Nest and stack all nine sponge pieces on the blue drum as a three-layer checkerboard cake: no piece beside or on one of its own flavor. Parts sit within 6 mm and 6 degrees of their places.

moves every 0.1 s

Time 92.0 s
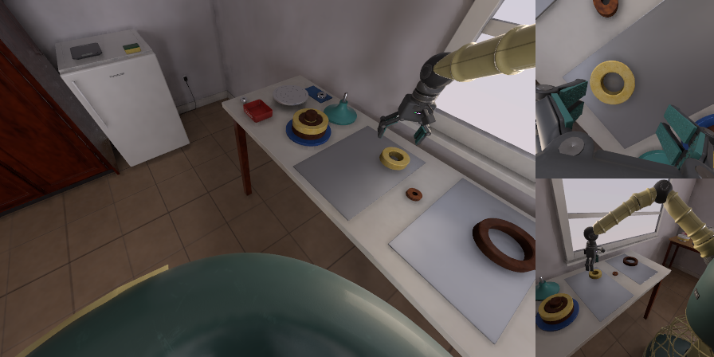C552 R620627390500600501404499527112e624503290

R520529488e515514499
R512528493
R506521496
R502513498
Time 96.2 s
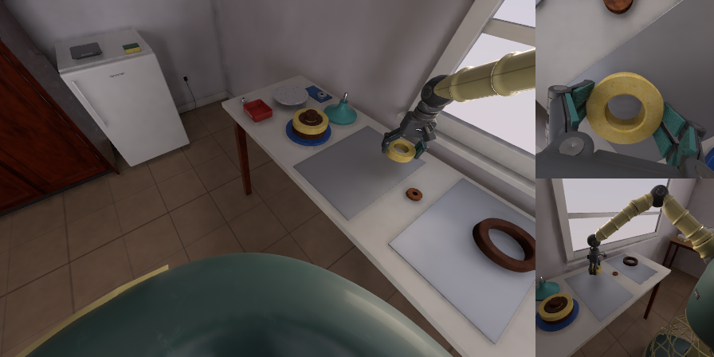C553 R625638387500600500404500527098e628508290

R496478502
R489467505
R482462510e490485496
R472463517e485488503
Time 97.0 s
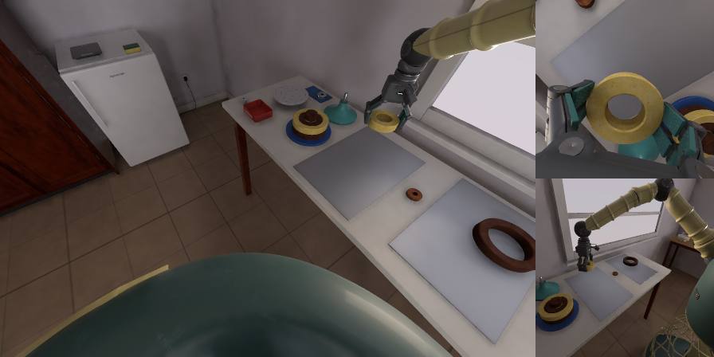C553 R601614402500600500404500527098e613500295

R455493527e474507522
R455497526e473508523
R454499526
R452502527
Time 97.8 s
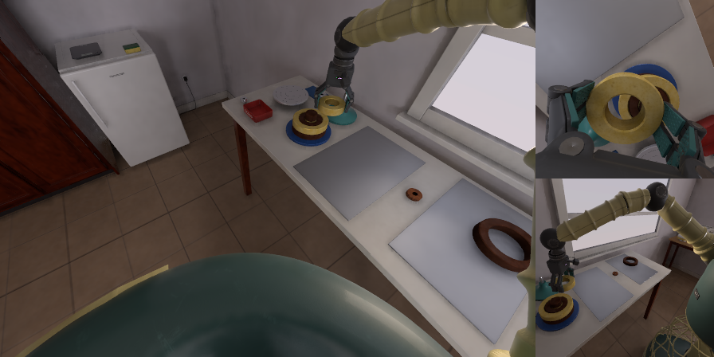C553 R563614424500600500404501527098e586511315

R463507523
R469508519
R477510514
R487511508
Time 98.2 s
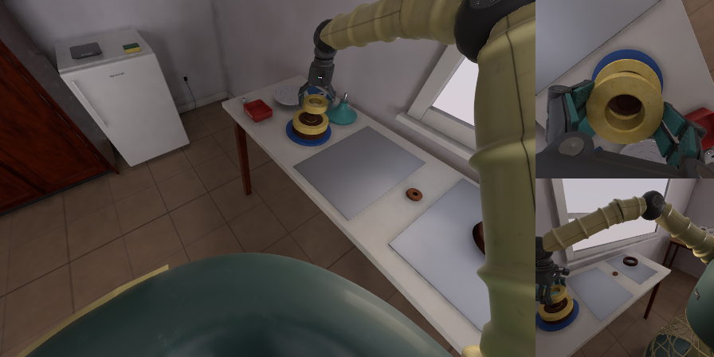C553 R550618432500600500404500527098e576519323

R494511504
R498507501
R499503500
hold
R501500499
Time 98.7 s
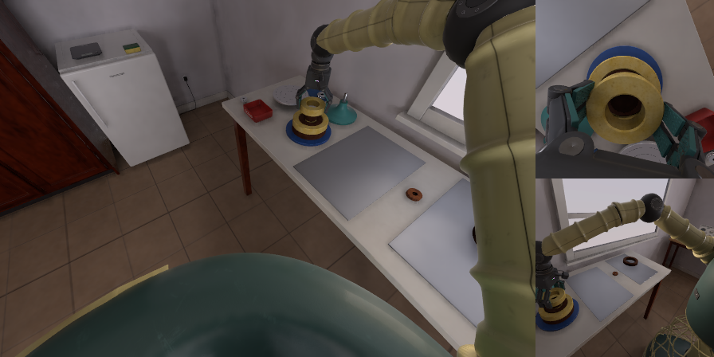C553 R548622434500600500404500527098e574521324

hold
hold
R500505500
R500510500
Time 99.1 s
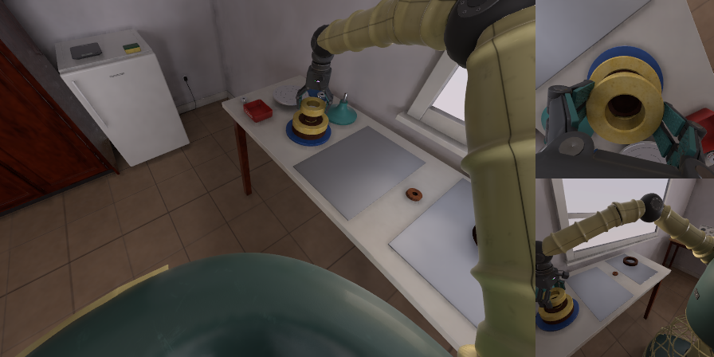C553 R548622434500600500404500527098e575522324

R500512500
R500510500
R500510500
R500512500
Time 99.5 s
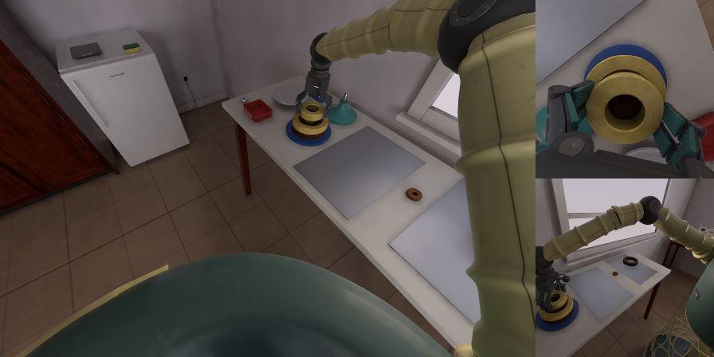C553 R548627434500600500404500527098e574524325

R500512500
R500510499
R500507499
R500504499e504504501
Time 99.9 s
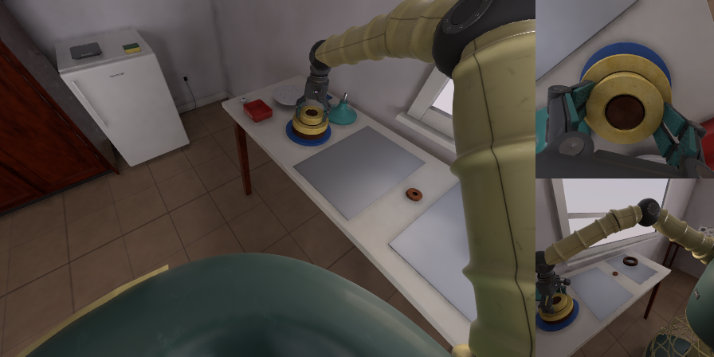C553 R548632433500600500404500527098e574526326

R500502499
hold
hold
R499502500500500500514
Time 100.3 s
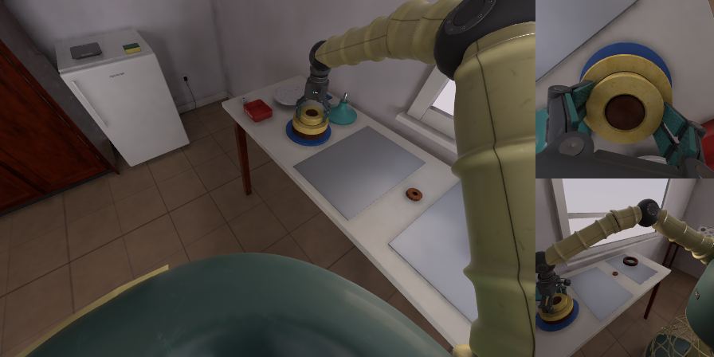C553 R549632433500600500404500527098e575527326

hold
hold
hold
hold
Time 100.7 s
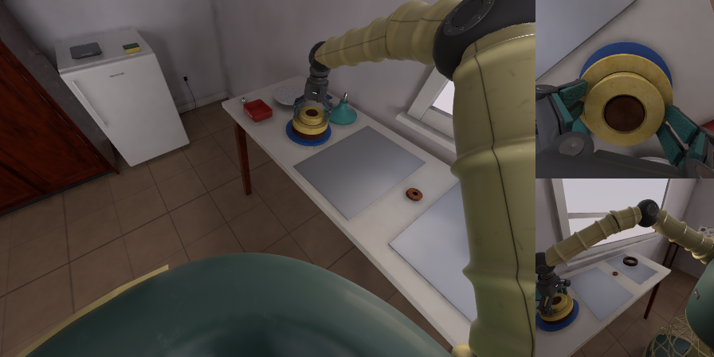C553 R548633433500600500404500528112e575527326

hold
R500499500
hold
hold
R500489500
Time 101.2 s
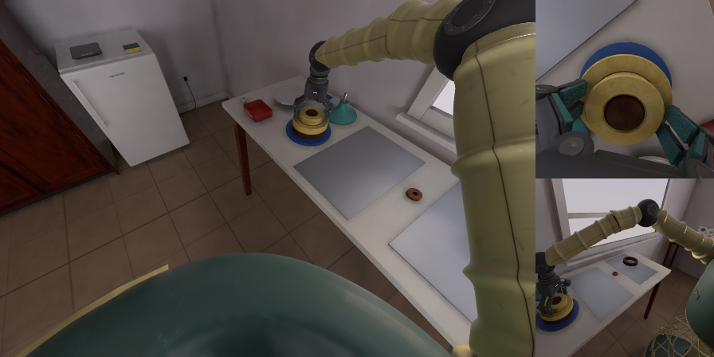C553 R548632433500600500404500527112e575527326

R501478500500500500460
R508467493500500500460
R517465483500500500460
R529473472500500500460
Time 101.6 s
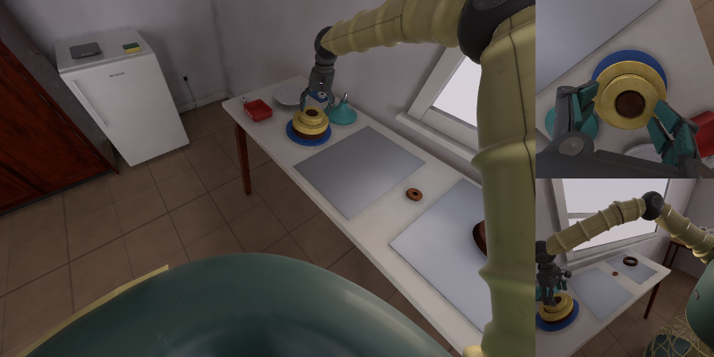C553 R552620430500600501404500527076e578517321

R535487464499500500475e533469474
R538497462
R539501462
R540501460
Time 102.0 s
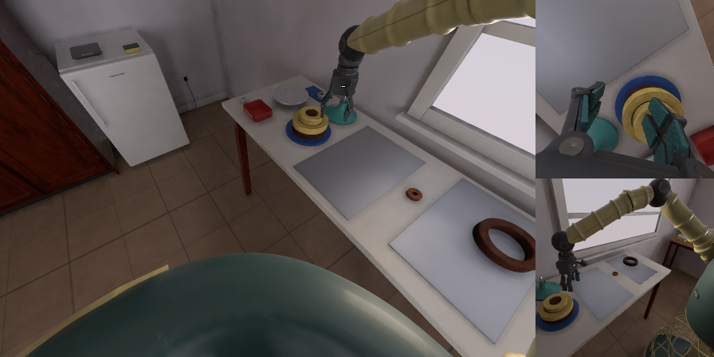C553 R566617416500600500404500527071e591505310

R541500459
R541499461e534483470
R541500463e533486471
R540500463e530486471
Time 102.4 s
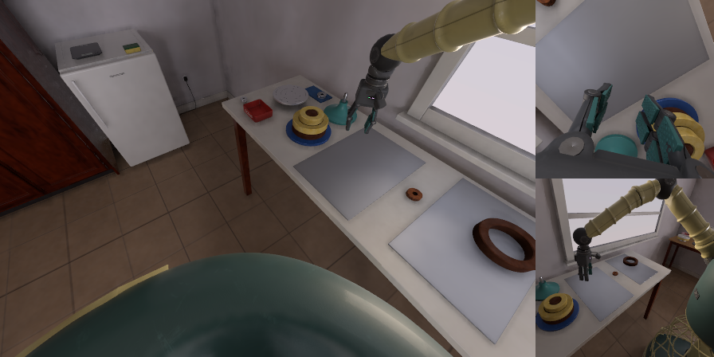C553 R583617399500600501404500527052e605496297

R539499463
R539499462
R540500462
R540501462e528492467
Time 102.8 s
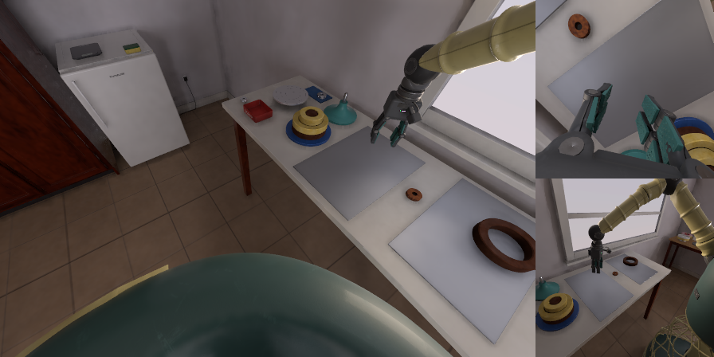C553 R603618381500600500404500527052e617491283

R539501462
R539500461
R538498461500500500500
R538499462e524497464
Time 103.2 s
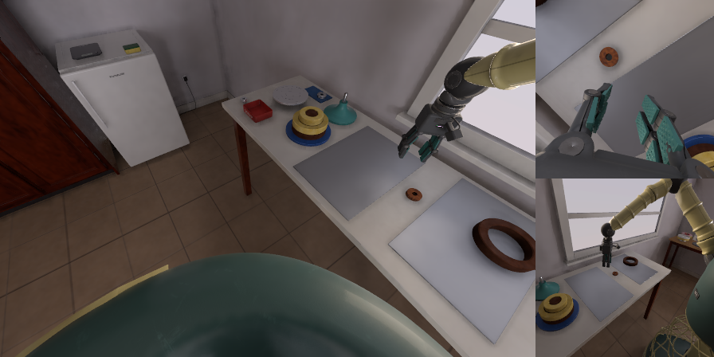C553 R618618366500600500404500527052e628487268

R538500463e524499465
R539500463e522499465
R539499463e520499464
R539499462e519501462
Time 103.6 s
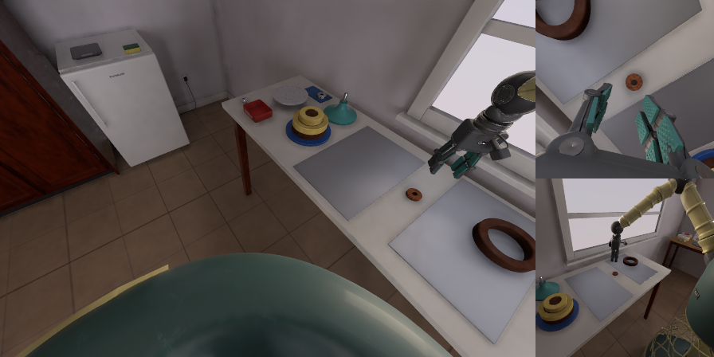C553 R637618347500600501404499527052e638487251

R539500460e519502462
R539500461e518503462
R539499463e516504463
R539499463e515505463
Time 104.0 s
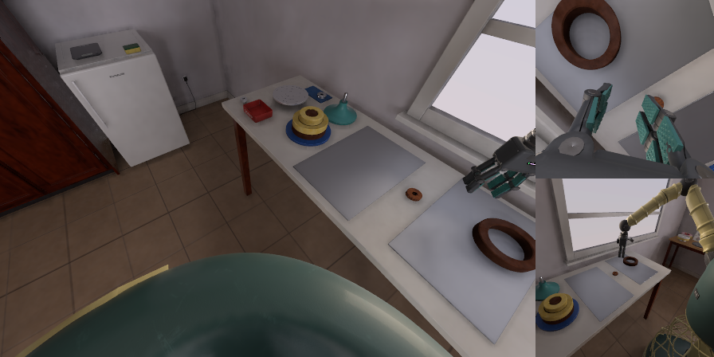C552 R654618330500600501404499527052e646488233

R540499463e514506462
R540500463e513508463
R539501462e512509463
R539502462e511509464
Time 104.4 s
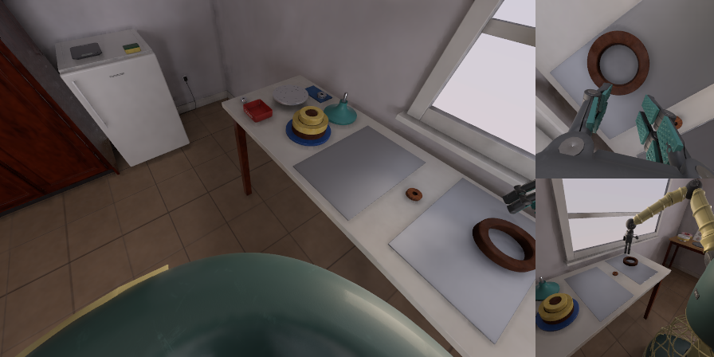C552 R669618316499600501404499527052e653492216

R538505463e511511468
R532515470e511513478
R525524478e511515490
R516529488e510513501
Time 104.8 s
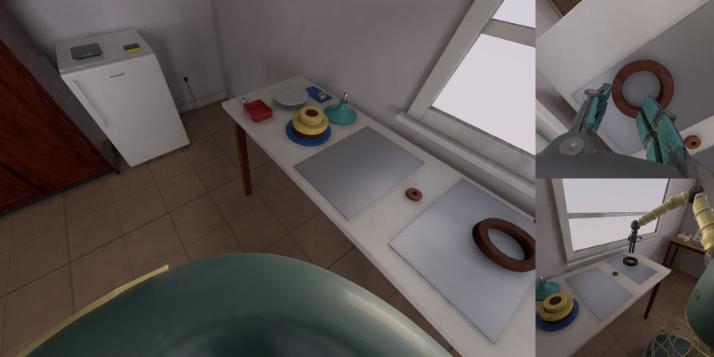C552 R685624300499600501404499527052e658498205

R507528494e508511508
R502521498e505507509
R500514500e503505507
R499507500e502503504
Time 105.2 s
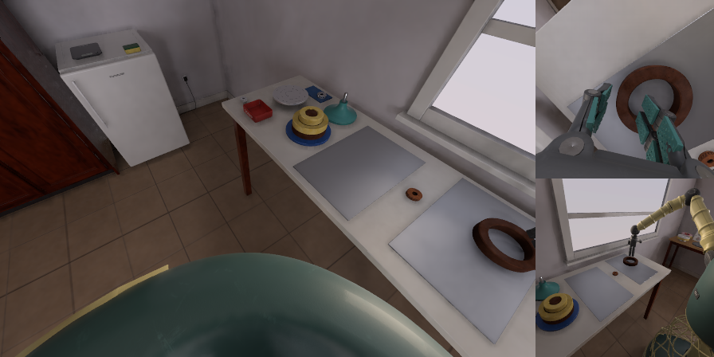C553 R688634299500600500404500527052e661502208

hold
hold
R499499501
hold
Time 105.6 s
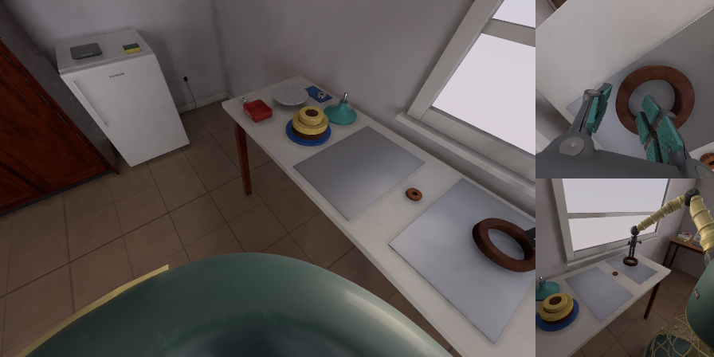C552 R687635299500600500404500527052e661502208

R499500501
hold
hold
R500507499
R500515499
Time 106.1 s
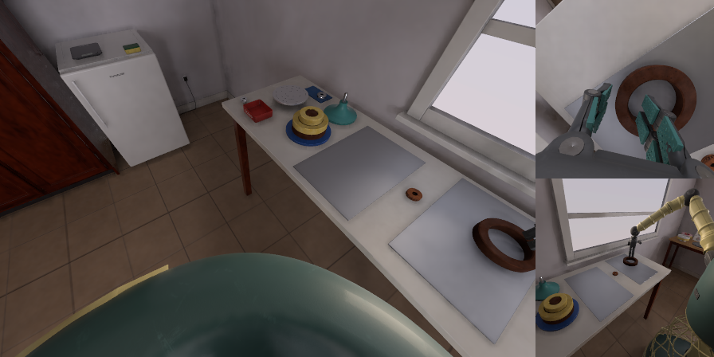C552 R688637299500600500404500527052e661503209

R500516499
R500512500
R499506500
R498502500
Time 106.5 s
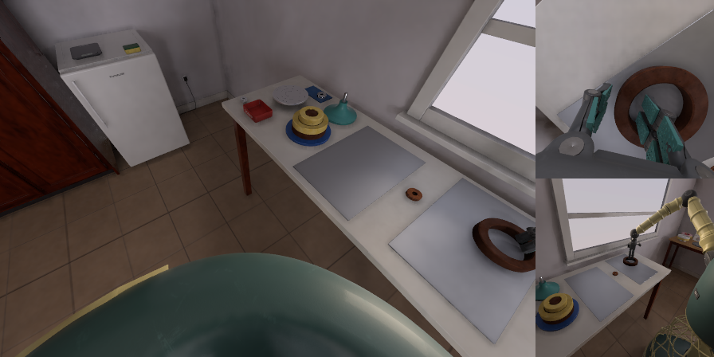C553 R687642299500600500404500527052e662505212

hold
R499500500
hold
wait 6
R499499501500500500460
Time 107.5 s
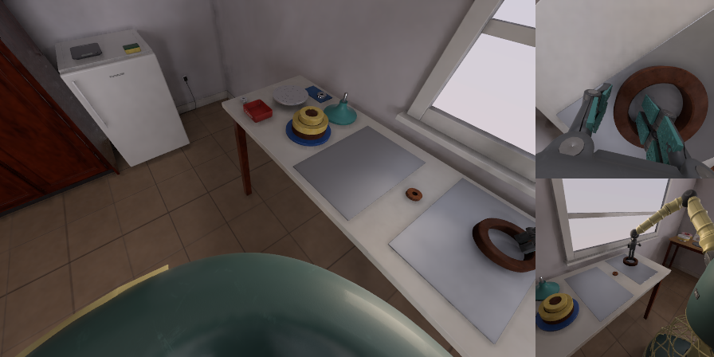C552 R687642299500600500404500527051e662505212

R499499501500500500460
R500499500500500500460
R500500500500500500471
hold
hold
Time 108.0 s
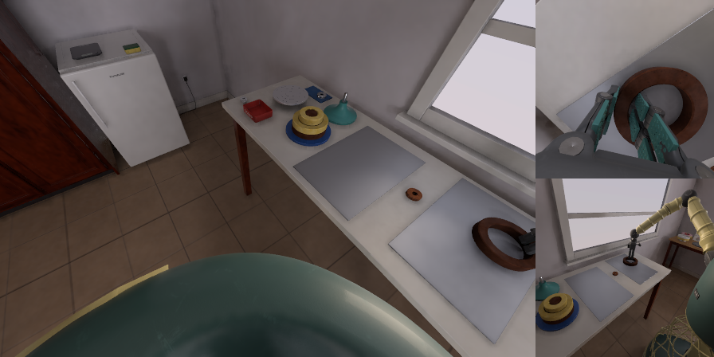C552 R687642299500600500404500527029e662505212

R499496500
R499490500e499498494
R499483500e497496491
R498479499e495493490
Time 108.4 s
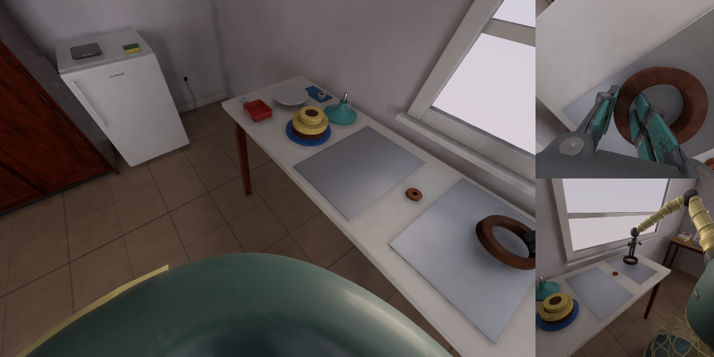C552 R687637299500600501404500527029e661503210

R499480500e495493491
R499484500e497495494
R500491500
R500496500
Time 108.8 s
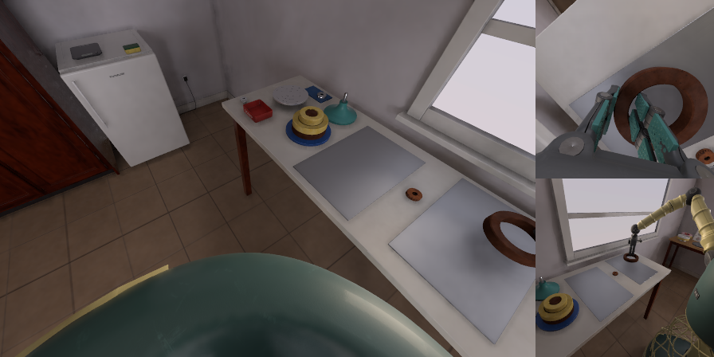C552 R687631299500600500404500527029e660501207

hold
hold
R498489501
R496477503
R489467511e490487498
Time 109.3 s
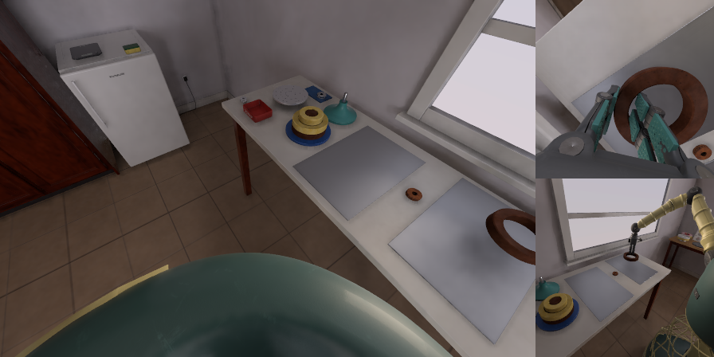C553 R686627299500600500404500527029e658499205

R480463519e488484504
R472466528e486482514
R467471533e486483522
R463479537e486486528
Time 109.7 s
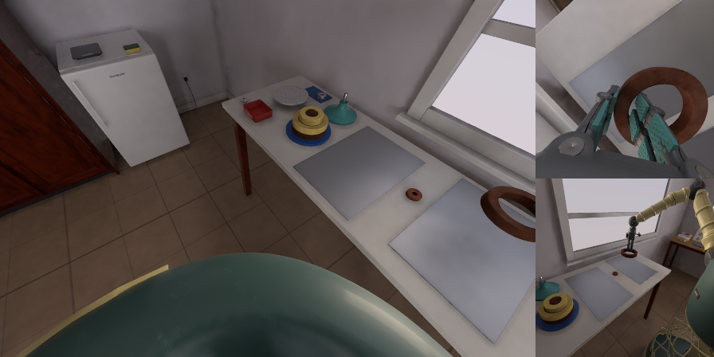C552 R676613310500600500404500527029e652491211

R461484539e486488532
R462489539e486490534
R463491539e487492535
R463496540e487495537
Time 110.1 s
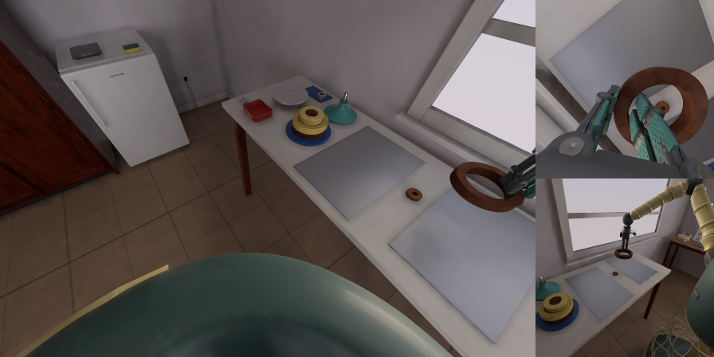C553 R660607327500600500404501527029e646486226

R462498541e485496540
R461500541e484498540
R460500541e484499540
R461499540e483500538
